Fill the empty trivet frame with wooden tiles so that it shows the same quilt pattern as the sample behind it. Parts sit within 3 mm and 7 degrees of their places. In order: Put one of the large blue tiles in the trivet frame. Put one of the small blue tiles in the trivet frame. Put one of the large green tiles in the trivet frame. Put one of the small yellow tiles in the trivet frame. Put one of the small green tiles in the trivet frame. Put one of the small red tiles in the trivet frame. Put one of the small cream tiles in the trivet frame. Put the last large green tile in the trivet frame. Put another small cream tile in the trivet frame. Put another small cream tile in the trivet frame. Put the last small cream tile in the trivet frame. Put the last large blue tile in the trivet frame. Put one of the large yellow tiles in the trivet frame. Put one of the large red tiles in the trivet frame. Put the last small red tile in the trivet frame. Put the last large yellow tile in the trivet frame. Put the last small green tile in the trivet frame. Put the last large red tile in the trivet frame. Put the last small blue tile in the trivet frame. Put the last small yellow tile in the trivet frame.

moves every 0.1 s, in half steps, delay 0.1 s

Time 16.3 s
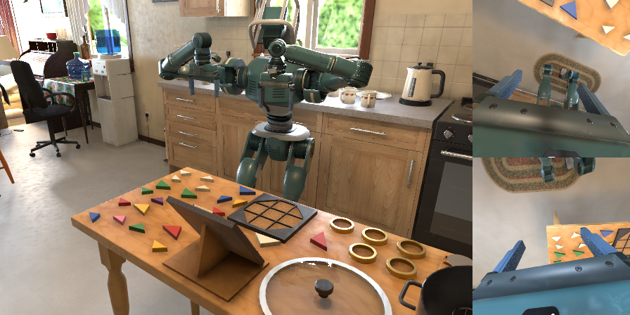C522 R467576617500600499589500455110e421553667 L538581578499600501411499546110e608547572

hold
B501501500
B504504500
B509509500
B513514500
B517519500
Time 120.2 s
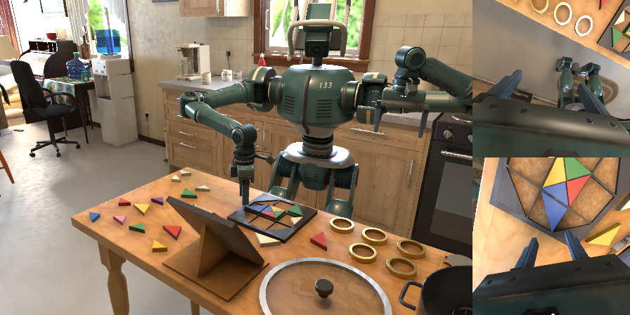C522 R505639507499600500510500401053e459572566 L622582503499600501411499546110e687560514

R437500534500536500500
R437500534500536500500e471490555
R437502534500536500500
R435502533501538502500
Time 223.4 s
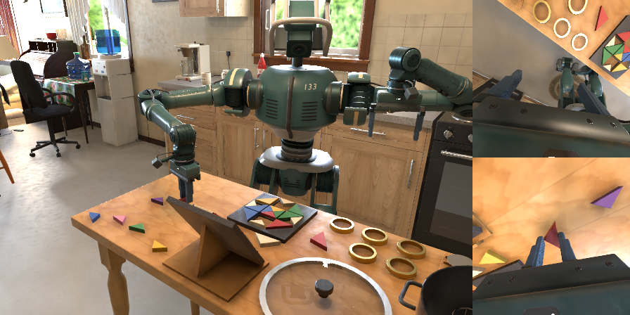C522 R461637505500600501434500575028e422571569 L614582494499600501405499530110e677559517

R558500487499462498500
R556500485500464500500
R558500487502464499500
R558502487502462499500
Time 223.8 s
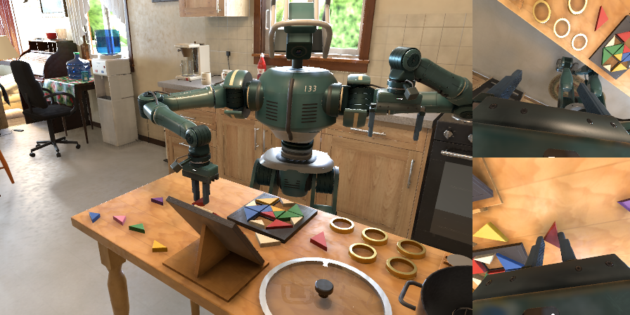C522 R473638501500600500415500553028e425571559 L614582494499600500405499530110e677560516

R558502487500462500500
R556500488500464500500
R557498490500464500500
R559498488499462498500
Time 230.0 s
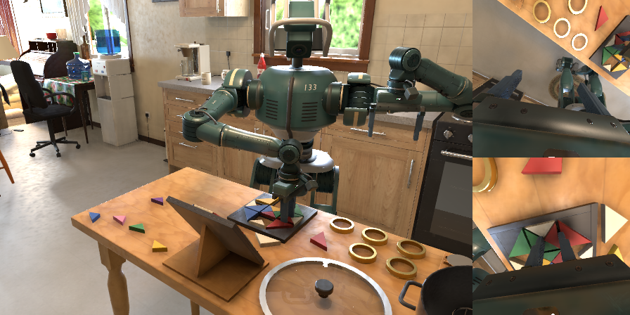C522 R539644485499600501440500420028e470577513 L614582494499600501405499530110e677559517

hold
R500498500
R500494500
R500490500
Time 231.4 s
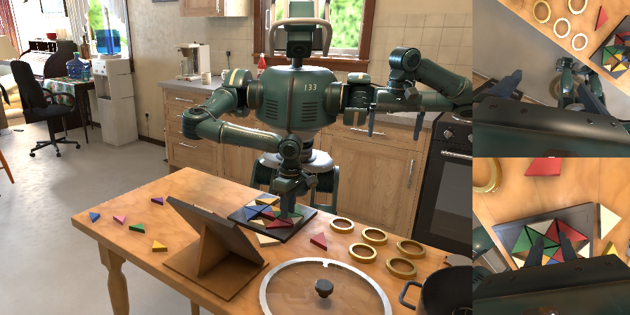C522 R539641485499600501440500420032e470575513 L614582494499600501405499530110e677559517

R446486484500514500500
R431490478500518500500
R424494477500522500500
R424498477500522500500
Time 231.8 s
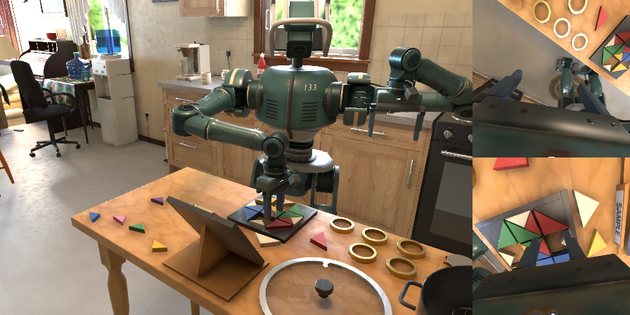C522 R526638482499600501431500428048e462573516 L614582494499600501405499530110e677559517

R422500475500522500500
R422504475500520500500
R421508476500520500500
R425514478500520500500
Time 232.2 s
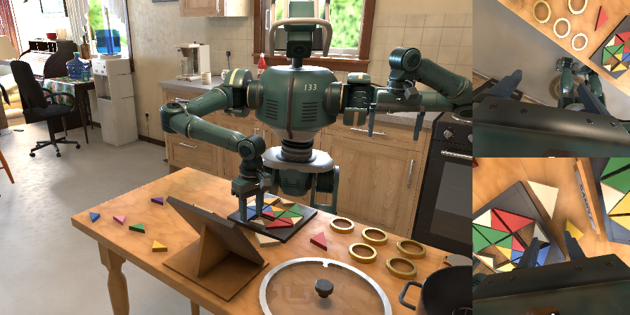C522 R509638477500600501420500439048e452573523 L614582494499600501405499530110e677559517

R439522482500518503500
R455526489500512503500
R476528494
R492528499
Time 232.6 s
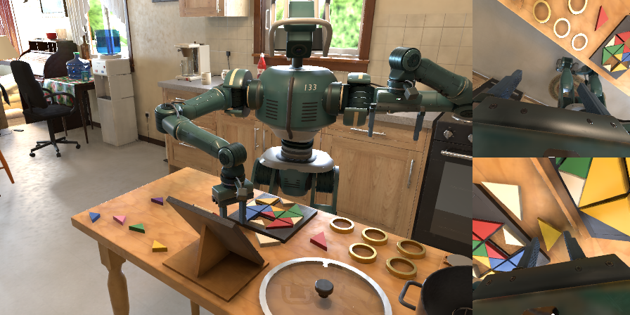C522 R497643473499600501414500449048e446575527 L614582494499600501405499530110e677559517

R500522503500500500500
R500514500
hold
hold
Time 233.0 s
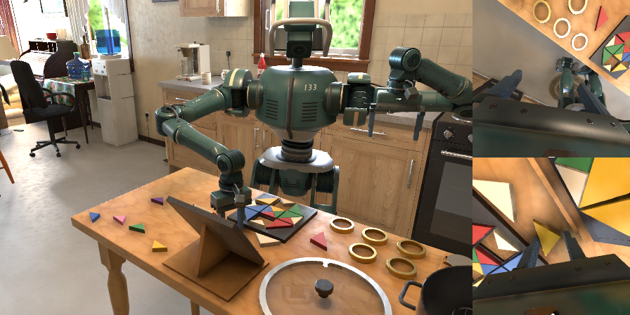C522 R496647474499600501414500449048e446577528 L614582494499600501405499530110e677559517

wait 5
R500500500500500500497
hold
hold
R500500500500500500497
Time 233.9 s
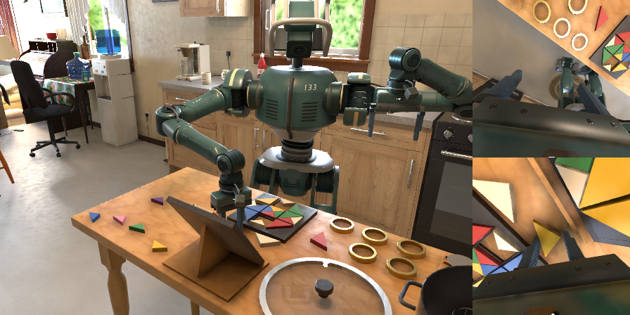C522 R497647474499600501414500449045e446577528 L614582494499600501405499530110e677559517

hold
R500500500500500500497
hold
hold
R500500500500500500497
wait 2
R500482500
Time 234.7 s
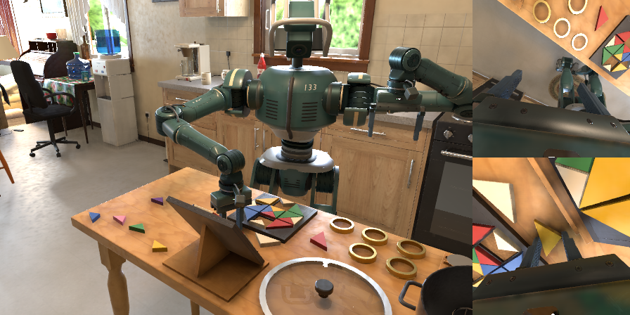C522 R497647474499600501414500449041e446577528 L614582494499600501405499530110e677559517

R503464503
R515460514500504500500
R528468529500510500500
R547478547500514500500e500484497
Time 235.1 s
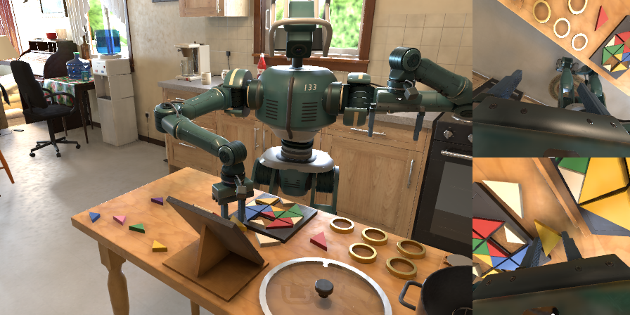C522 R499641476499600501413500451041e446574528 L614582494499600501405499530110e677559517

R561484561500518500500
R566492567500520500500
R565496565502522499500
R566500567502522499500
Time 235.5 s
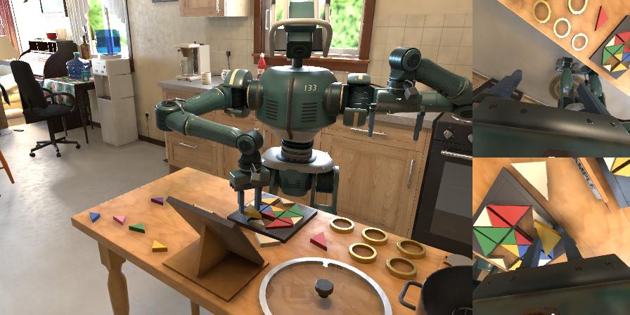C522 R511638489499600500407499463041e447572526 L614582494499600501405499530110e677560516

R569502567500522500500
R568504568500522500500
R565506565502520499500
R552508550502516499500
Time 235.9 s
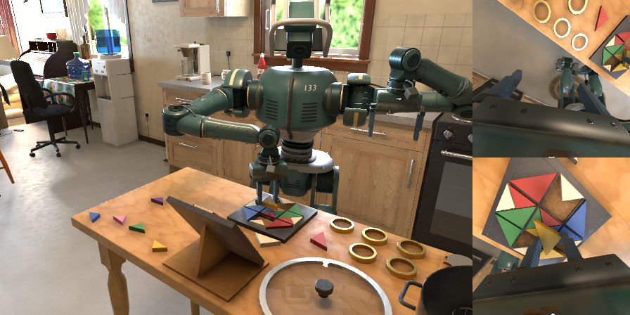C522 R526638503500600500402500479041e453575522 L614582494499600501405499530110e677560516

R537510536500512500500
R520512520
R505510506
R500508500
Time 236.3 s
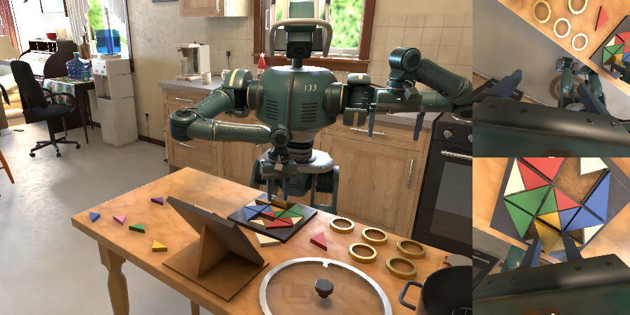C522 R533640510500600500401500486041e459578518 L614582494499600501405499530110e677560516

hold
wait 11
R501500502
R500502503
R500506503
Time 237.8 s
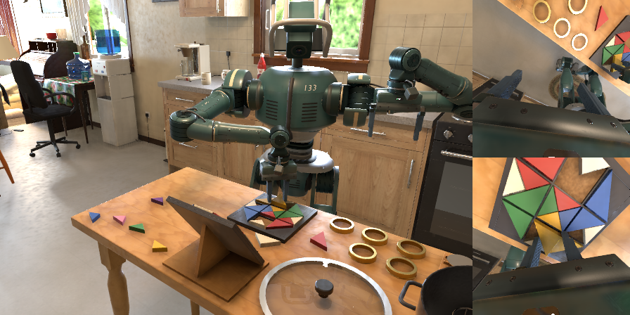C522 R533641510500600500401500486041e459578518 L614582494499600501405499530110e677560516

R500508503
R500510503
R500510500
R500508500
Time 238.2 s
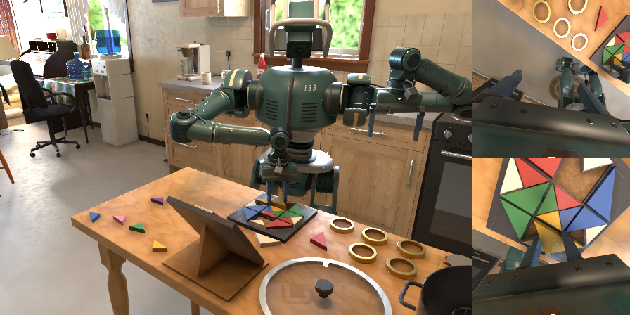C522 R533643510500600500401500486041e459579518 L614582494499600501405499530110e677560516

R500506500
hold
hold
hold
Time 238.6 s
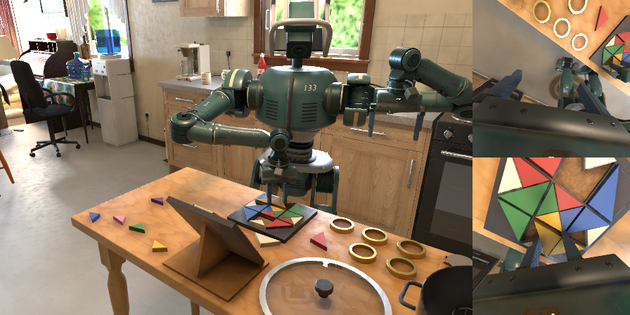C522 R533644510500600500401500486041e459580519 L614582494499600501405499530110e677560516

hold
hold
hold
hold
hold
hold
R499500498
R497500497
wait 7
R502502499
R503502500
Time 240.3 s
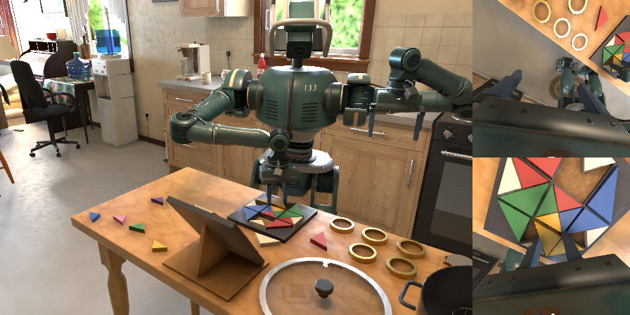C522 R533644510500600500401500486041e459580519 L614582494499600501405499530110e677560516

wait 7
R500500500500500500504
hold
hold
hold
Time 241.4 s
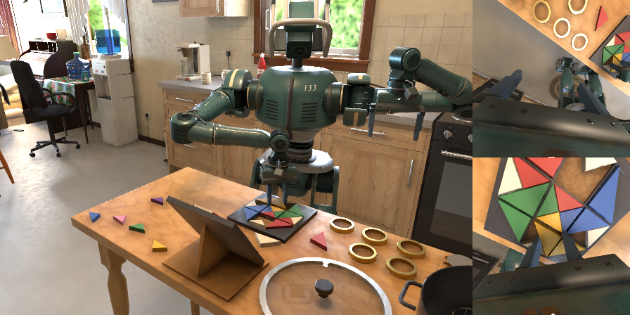C522 R533644510500600500401500486041e460580518 L614582494499600501405499530110e677560516

hold
hold
R500498500
R500494500
R500488500
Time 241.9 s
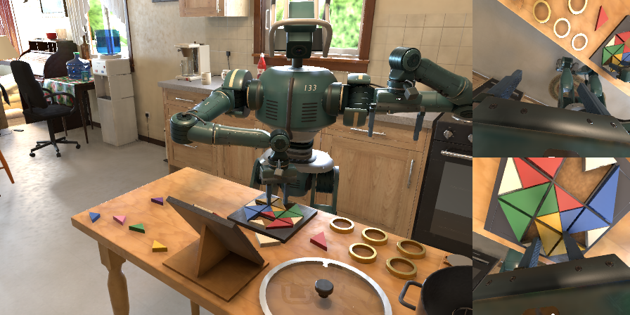C522 R533644510500600500401500486045e460580518 L614582494499600501405499530110e677560516

R499486498
R499488498
R500490500
R500494500
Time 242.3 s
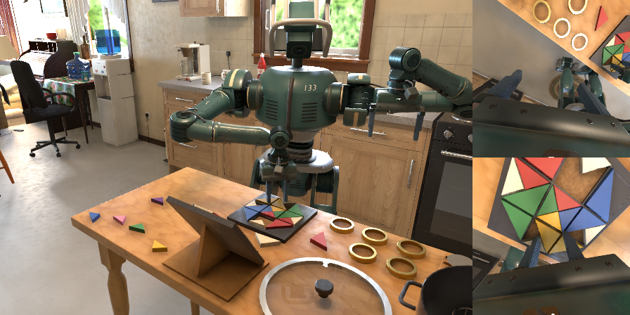C522 R533642510500600500401500486045e459579518 L614582494499600501405499530110e677560516

hold
R500500500
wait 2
R490492498500498500495
R475484493500494500500
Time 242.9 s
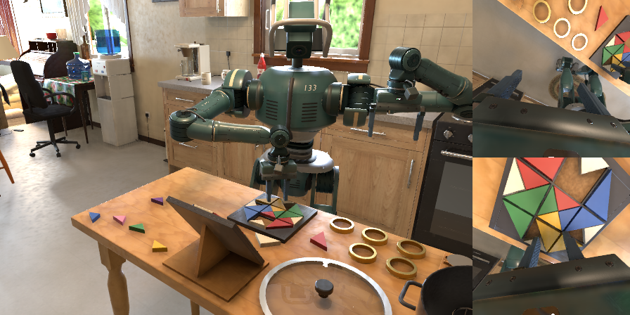C522 R533641510500600500401500486045e459578518 L614582494499600501405499530110e677560516

R455484489500488500500
R440490483500482500500
R425494478500478500500
R417498475501476502500e439478548
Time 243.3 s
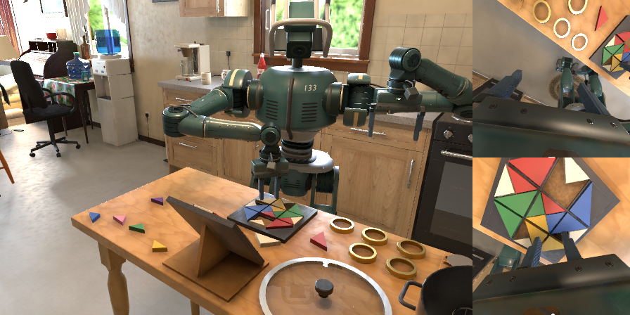C522 R524638507500600500403500477040e452576523 L614582494499600501405499530110e677560516

R411502474501476502500
R411502474500476500500
R409502476500476500500
R412500476500474500500
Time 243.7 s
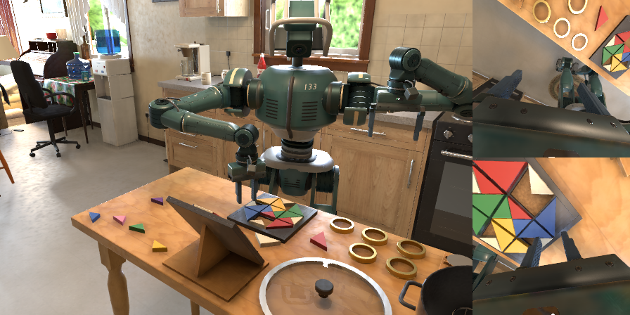C522 R505638502500600501408500460040e439572535 L614582494499600501405499530110e677559517

R412502476500474500500
R412500476500474500500
R411500474500476500500
R411500474498476501500
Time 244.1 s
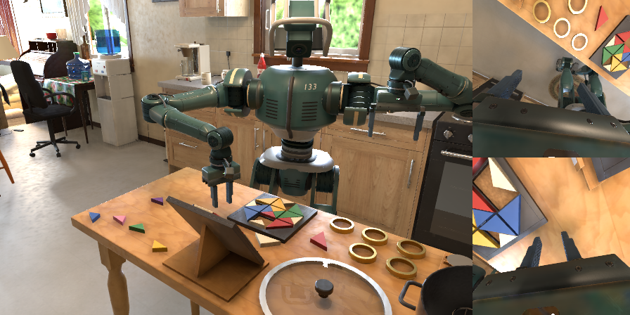C522 R486638497500600501418500443040e431570546 L614582494499600501405499530110e677559517

R412500473498474501500
R414500474501474502500
R412500476501476502500
R409498476500476500500
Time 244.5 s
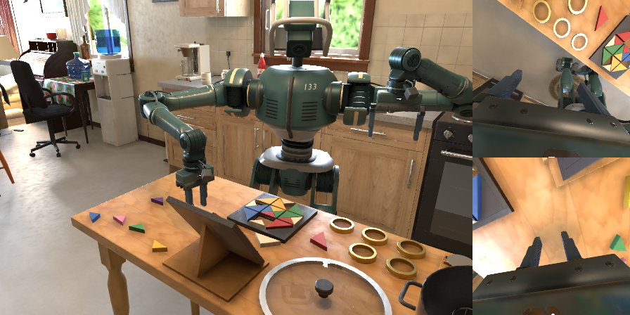C522 R467638491500600501430500429040e427570554 L614582494499600500405499530110e677559517

R410498473498474501500
R411500471498474501500
R412500473500474500500
R414500474500474500500
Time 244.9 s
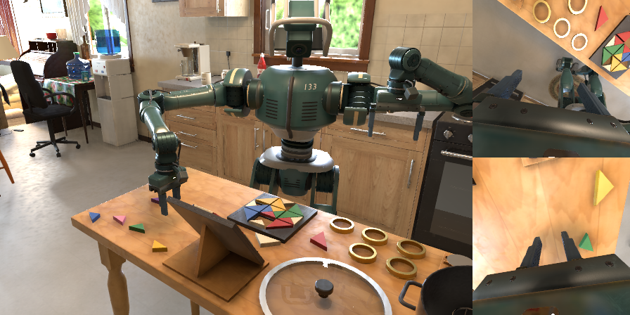C522 R448638486499600500444500417040e426569557 L614582494499600500405499530110e677559517

R422504478498478501500e502496493
R436512482498482501500
R454518487498486501500
R469526492500490500500
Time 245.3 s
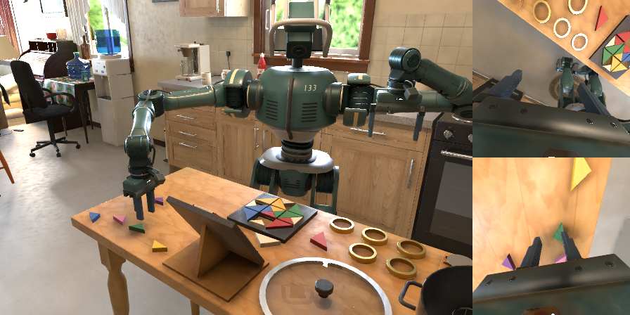C522 R431639481500600500458500409040e426569556 L614582494499600500405499530110e677560516

R485530498
R496530498
R500524500
R500516500
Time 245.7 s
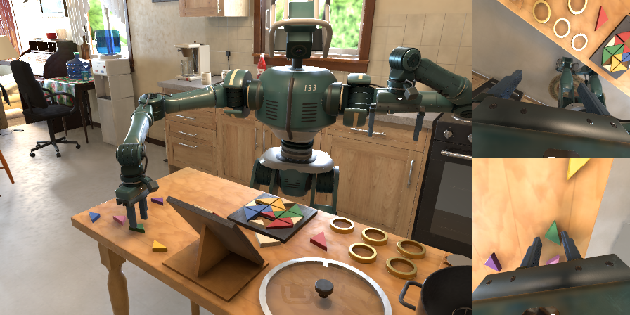C522 R427645480500600500462500407040e427572554 L614582494499600500405499530110e677560516

hold
R500502500
hold
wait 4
R500500500500500500497
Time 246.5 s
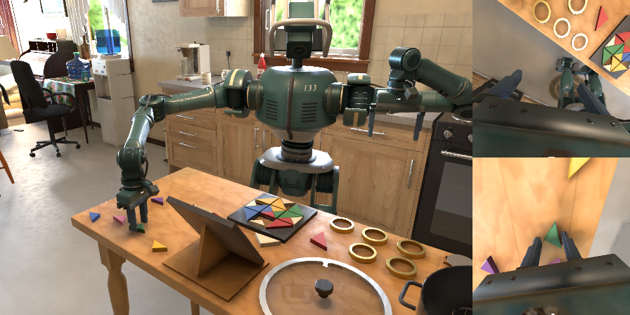C522 R427647480500600500462500407040e427573554 L614582494499600501405499530110e677560516

R500502500
hold
hold
hold
hold
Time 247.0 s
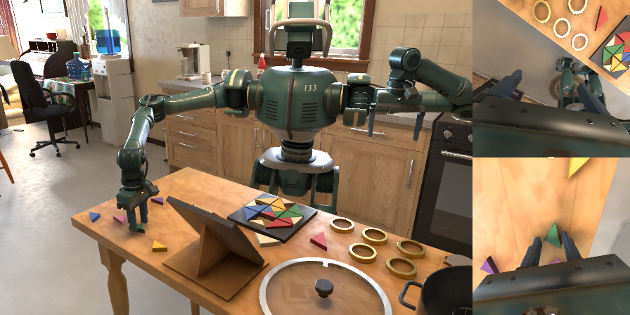C522 R427647480500600500462500407039e427573554 L614582494499600501405499530110e677560516

R500500500500500500497
hold
R500500500500500500497
hold
